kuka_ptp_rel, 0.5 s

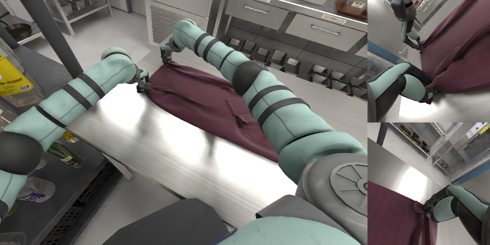R joints 79 39 -50 45 84 -62 20, 746 -239 18, 0 0 -100, 97 26 0, 0, tips 10 40 102, 18 46 105, 3 47 105. L joints 81 13 -53 63 66 -75 47, 620 -98 16, 0 0 -100, -82 58 0, 2, tips 14 -34 102, 17 -49 105, 4 -49 104. Torso joints 178. Base. Head -24 46. Camera 173 -34 461, 47 -28 -84, -40 -91 9

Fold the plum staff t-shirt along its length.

R: PTP_REL {A1 -2.51, A2 5.62, A3 -0.52, A4 11.31, A5 -3.58, A6 -0.14, A7 9.56}
L: PTP_REL {A1 -0.47, A2 1.29, A3 0.28, A4 5.40, A5 -1.60, A6 -1.53, A7 4.19}
L: GRIP(0.0)
L: SET_thumb({thumb_x 0.4, thumb_y -1.0, thumb_z -0.1})
L: SET_index({index_x -0.1, index_y 1.5, index_z -0.6})
L: SET_middle({middle_x -0.1, middle_y 1.5, middle_z -0.7})
